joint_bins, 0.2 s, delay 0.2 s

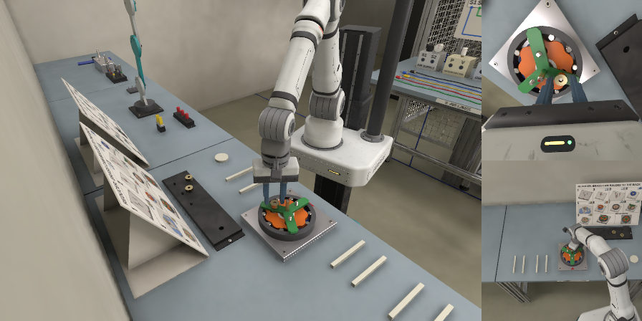R joints -12 22 110 0 48 151, 537 101 83, 1 0 -100, 65 -76 0, 30. Torso joints 455. Camera 1033 437 619, -61 -55 -56, -65 76 -4

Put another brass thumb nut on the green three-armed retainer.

146 131 124 126 129 44 79 128
